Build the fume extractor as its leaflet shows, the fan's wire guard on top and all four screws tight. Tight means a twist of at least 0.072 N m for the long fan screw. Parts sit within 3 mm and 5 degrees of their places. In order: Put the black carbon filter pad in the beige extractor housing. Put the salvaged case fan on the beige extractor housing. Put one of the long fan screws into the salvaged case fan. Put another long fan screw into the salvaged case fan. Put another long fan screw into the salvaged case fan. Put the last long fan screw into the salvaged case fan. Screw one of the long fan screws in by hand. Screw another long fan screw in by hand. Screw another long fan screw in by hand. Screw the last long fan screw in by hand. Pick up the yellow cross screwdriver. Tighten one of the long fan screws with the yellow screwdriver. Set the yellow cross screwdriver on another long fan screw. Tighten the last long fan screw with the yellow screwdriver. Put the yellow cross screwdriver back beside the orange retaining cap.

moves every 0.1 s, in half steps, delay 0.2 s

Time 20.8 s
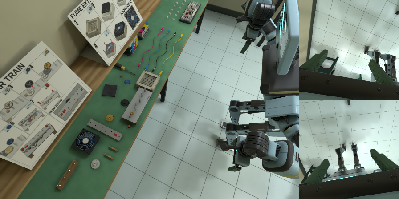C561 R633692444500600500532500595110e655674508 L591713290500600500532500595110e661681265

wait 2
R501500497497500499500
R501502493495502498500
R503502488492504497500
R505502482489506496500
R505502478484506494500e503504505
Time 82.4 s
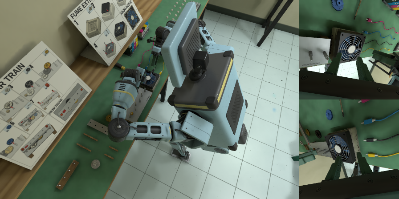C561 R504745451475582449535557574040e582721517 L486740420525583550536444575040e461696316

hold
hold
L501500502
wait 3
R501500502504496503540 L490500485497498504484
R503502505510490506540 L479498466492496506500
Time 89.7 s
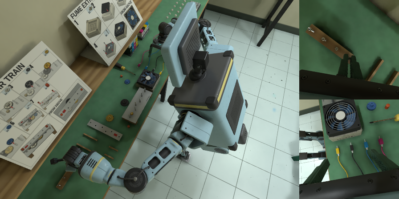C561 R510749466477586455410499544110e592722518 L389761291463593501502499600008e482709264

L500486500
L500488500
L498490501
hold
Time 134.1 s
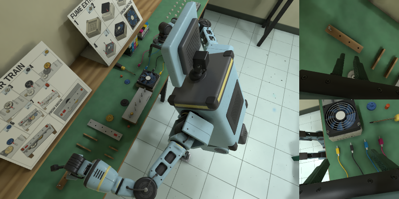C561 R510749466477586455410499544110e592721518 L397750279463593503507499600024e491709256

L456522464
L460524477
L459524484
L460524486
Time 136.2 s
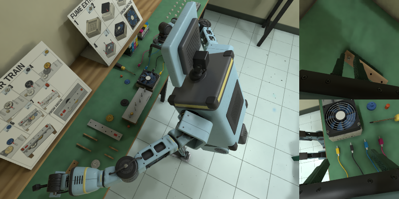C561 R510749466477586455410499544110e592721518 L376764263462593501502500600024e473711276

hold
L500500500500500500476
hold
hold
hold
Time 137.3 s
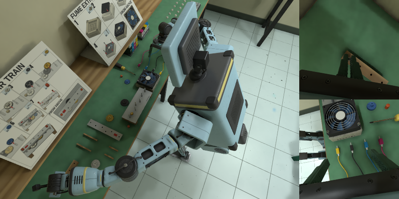C561 R510749466477586455410499544110e592721518 L376764263462593501502500600008e472711276

L499482498
L500480500
L505480502
Re500502500 L512478505e515482480
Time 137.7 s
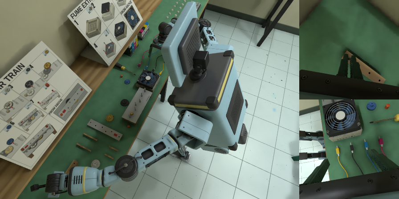C561 R510749466477586455410499544110e592721518 L376760263462593501502500600008e472710277

Re503494501 L522474509
L532470516
L543466519
L546464526
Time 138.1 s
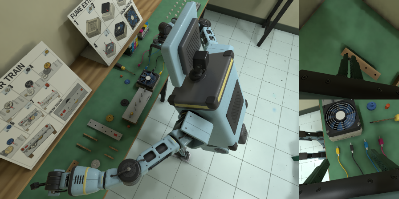C561 R510749466477586455410499544110e592721518 L379755264462593501502500600008e475706272

L548466534502502499500
L549472545502504499500
L550478560499508498500
L551482573499510498500
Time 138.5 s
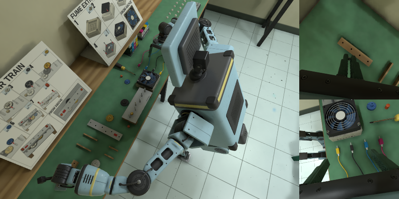C561 R510749466477586455410499544110e592721518 L389747271462592501502500600008e485705262

L552486584502512499500
L552486588502512499500
L552488588499514498500
L554488587499514498500
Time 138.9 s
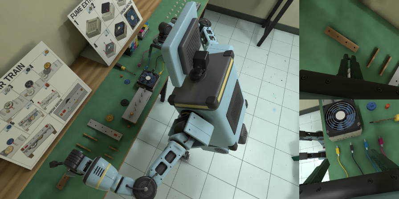C561 R510749466477586455410499544110e592721518 L400744287462592504510500600008e491707256

L552488588502514499500
L552486588502514499500
L552488588501512497500
L550488589501512497500
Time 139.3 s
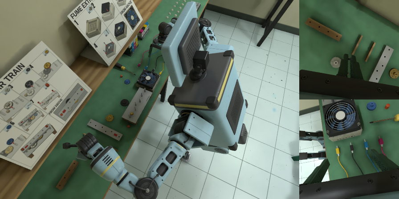C561 R510749466477586455410499544110e592721518 L411741305462592507519500598008e492707255

L550488589500514500500
L552486588500514500500e481480520
L552488588502512499500e478472524
L549486587502512499500e474476528
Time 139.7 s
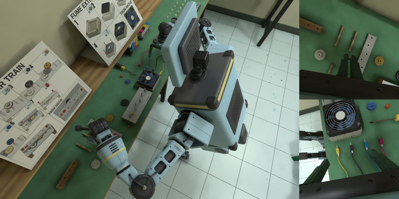C561 R510749466477586455410499544110e592721518 L422738324464592511529500596008e488706258

L551488586500514500500e470478535
L553490585500514500500e469478537
L555490585500514500500e469474542
L557490586502514499500
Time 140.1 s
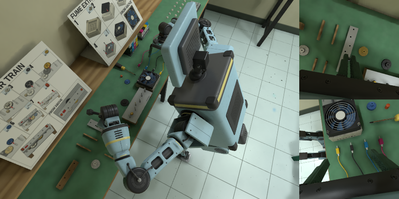C561 R510749466477586455410499544110e592721518 L433735343465592514537500593008e483700264

L562494581502516499500
L566498577500518500500
L569502573499522498500e475474550
L571502572499522498500
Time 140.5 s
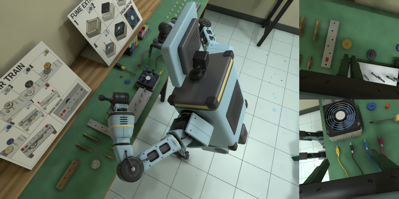C561 R510749466477586455410499544110e592721518 L446733360466592518547500588008e476695274

L573502571502522499500
L574502573502522499500
L573504571500522500500e478474569
L573504571500522500500e482470573
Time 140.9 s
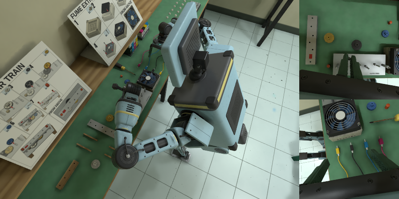C561 R510749466477586455410499544110e592721518 L462734376470593523561500579008e471690285

L573504571500522500500e484474577
L571504572502522499500e487480582
L569504573502522499500e490482585
L567506569500520500500e495482585
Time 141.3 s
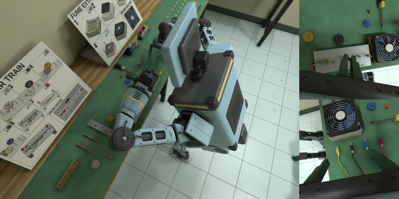C561 R510749466477586455410499544110e592721518 L477735391474593527573500568008e467684301

L561510561500518500500
L550516551502512499500
L537526540502506499500
L530532530
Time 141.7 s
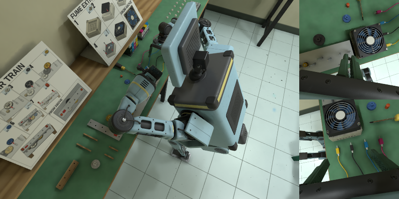C561 R510749466477586455410499544110e592721518 L490736404478593530581500559008e466681319

L527534527500502500500
L526532525
L520526519
L513520514
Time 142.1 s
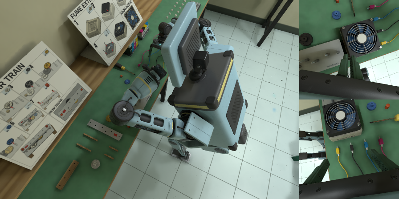C561 R510749466477586455410499544110e592721518 L498743412479593531583500556008e465683331

L507510505
hold
L500500500
hold
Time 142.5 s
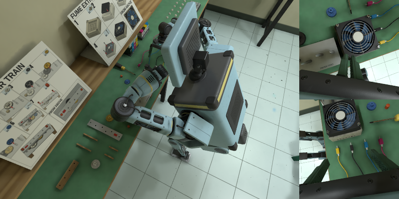C561 R510749466477586455410499544110e592721518 L500747415479593531583500556008e466684336

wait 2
L500502500
L501504502
L503506501e504492503
L502506499e504494503
L502506499
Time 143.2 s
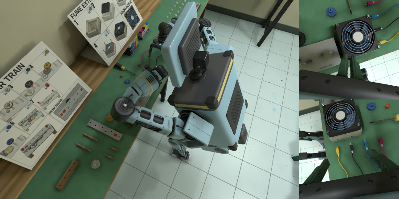C561 R510749466477586455410499544110e592721518 L500747415479593532583500556008e466685337

L500508500
L500508500
L500506500
L500504500
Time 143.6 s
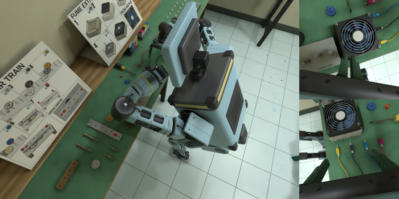C561 R510749466477586455410499544110e592721518 L500749415479593531583500556008e466684337

hold
hold
hold
L500502500
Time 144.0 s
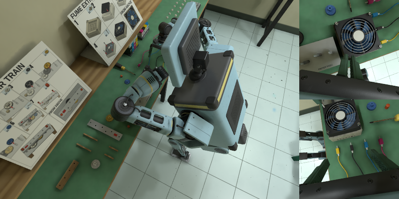C561 R510749466477586455410499544110e592721518 L500750415479593531583500556008e466685337

L500506500
L500510500
L500510500
L500510500
L500510500
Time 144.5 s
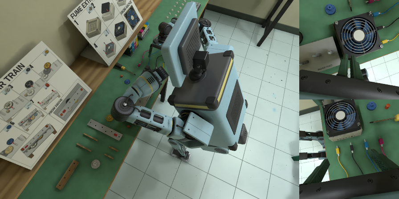C561 R510749466477586455410499544110e592721518 L500751415479593531583500556008e465685338

L500512500
L500512500
L500508500
L500504500
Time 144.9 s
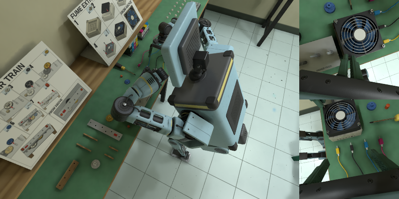C561 R510749466477586455410499544110e592721518 L500754415479593531583500556008e465687338

L500502500
L500502500
hold
hold
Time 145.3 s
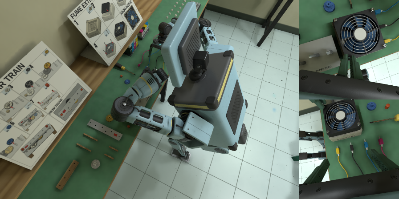C561 R510749466477586455410499544110e592721518 L500754415479593532583500556008e465688338

L500500500500500500515
L500500500500500500510
hold
hold
hold
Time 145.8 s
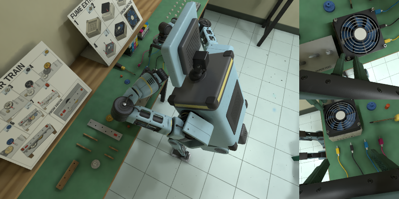C561 R510749466477586455410499544110e592721518 L500755415479593532583500556023e465688338

hold
L500500500499492498500
L500500500496484495500
L500500500492476493500
L500500500491470491500
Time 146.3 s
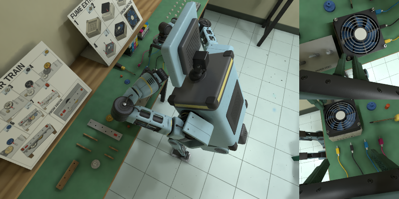C561 R510749466477586455410499544110e592721518 L500755415479593531582500558018e465688339

L500498500493468490500
L500498500492466488500e505496515
L502500499490466489500
L500500500491468491500
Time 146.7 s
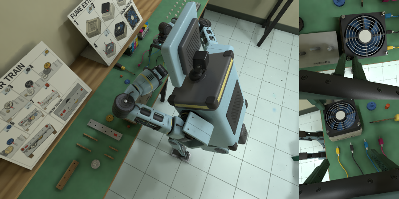C561 R510749466477586455410499544110e592721518 L500754415479595521568499573018e466687343

L500500500493466490500
L499500498495466489500
L499500498496466493500
L500500500499466494500e505492506
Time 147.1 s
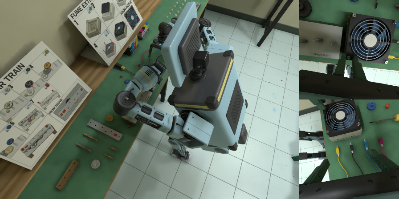C561 R510749466477586455410499544110e592721518 L500754415483598510547499588018e467687346

L500502500499464494500
L500500500501464493500
L500500500501464493500
L500500500502466495500
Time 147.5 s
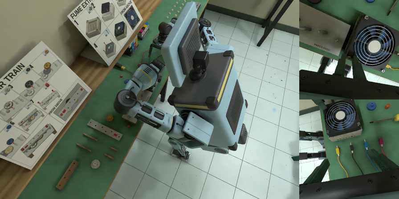C561 R510749466477586455410499544110e592721518 L500754414486599505523498597018e468687347

L500502500501466493500
L500502500501464493500
L500502500499464494500
L502502499499464494500
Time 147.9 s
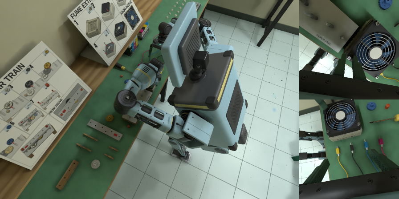C561 R510749466477586455410499544110e592721518 L500755414490600503497497600018e467687347

L500500500502464495500
L500500500502466495500e501496497
L500502500501466493500
L500502500501466493500
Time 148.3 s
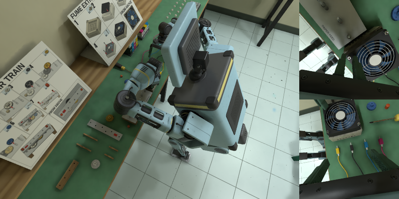C561 R510749466477586455410499544110e592721518 L501755414494600501473498596018e467688347

L499500498500472496500
L500500500500480496500
L500500500499490498500
L500500500500496500500
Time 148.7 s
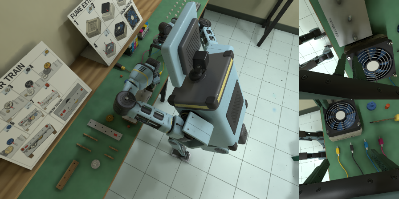C561 R510749466477586455410499544110e592721518 L500755414499600501450499586018e467688346

hold
hold
L500502500
L501504502
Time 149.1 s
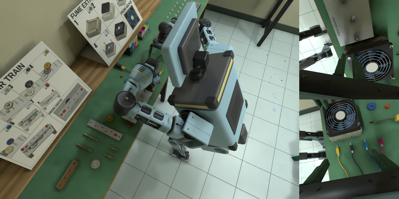C561 R510749466477586455410499544110e592721518 L500755414500600500444500583018e467688346

hold
hold
hold
L500500500500500500497
L500500500500500500496
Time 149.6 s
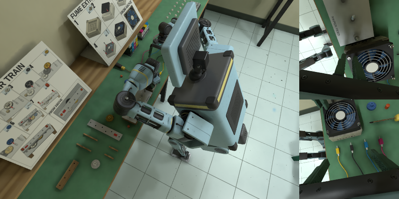C561 R510749466477586455410499544110e592721518 L501756415500600500444499583018e467688346

hold
L500500500500500500497
hold
L500500500500500500497
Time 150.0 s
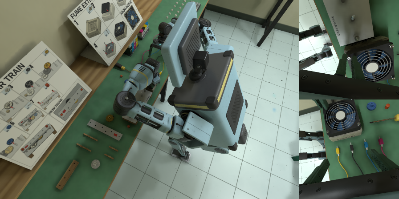C561 R510749466477586455410499544110e592721518 L501756415500600500444499583011e467688346

hold
hold
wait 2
L500500500500514500500
L500500500500530500500
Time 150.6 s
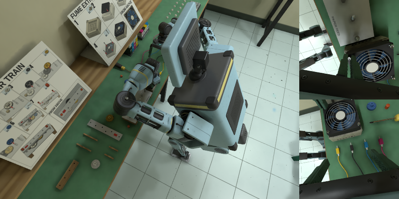C561 R510749466477586455410499544110e592721518 L501756414500600500444499583008e467688346

L500500500500536500500e499500498
L500502500500536500500
L500502500500534500500
L499502498500534500500
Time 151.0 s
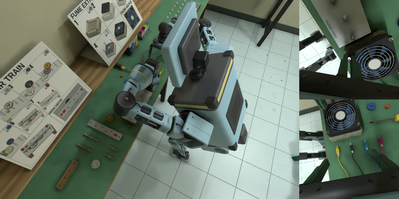C561 R510749466477586455410499544110e592721518 L501756414500600500462499592008e467689346

L499502498500536500500
L500502500500534500500
L500502500500520500500
hold
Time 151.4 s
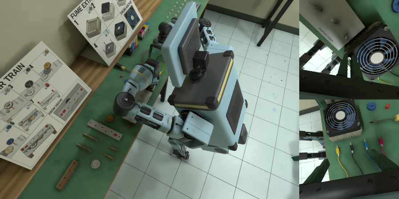C561 R510749466477586455410499544110e592721518 L501756414500600501487499599008e466690346

hold
L500502500500522500500
L500502500500550500500
L500502500498578501500e496512502
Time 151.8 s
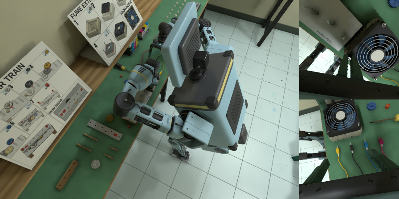C561 R510749466477586455410499544110e592721518 L501756414500600501495499600008e466691346

L500502500498598501500
L500502500500608500500e497512499
L498502501500610500500
L501502502500612500500
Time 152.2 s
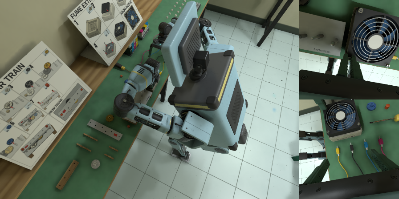C561 R510749466477586455410499544110e592720518 L501756414500600500553500585008e465694346

L501500502500612500500
L501500502500610500500e496514502
L501500502500610500500
L501500502500612500500
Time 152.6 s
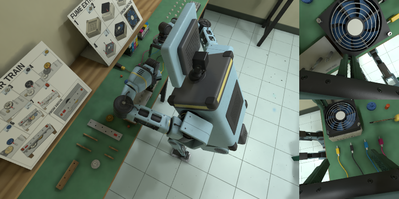C561 R510749466477586455410499544110e592721518 L500756414500600500596500529008e464698346

L500500500500610500500e498510501
L500500500500610500500
L500500500501612502500
L500500500500612500500
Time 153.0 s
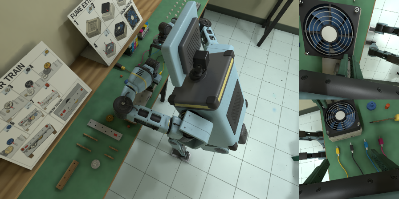C561 R510749466477586455410499544110e592720518 L501756414500600500581500441008e464700346

L500500500500610500500e498510501
Re500500500 L500500500500610500500
L500500500500612500500
L500500500500612500496
